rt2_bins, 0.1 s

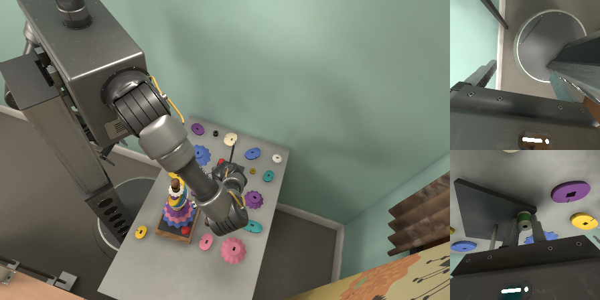R 324 -264 775, 10 32 -94, -95 30 0, 25. L 43 164 671, 30 -22 -93, -86 -48 -16, 110. Base. Camera -81 -695 1967, 38 38 -84, 80 -60 9

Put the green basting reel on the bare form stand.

0 128 128 128 128 128 128 163 128 128 128 128 128 128 0 128 128 128
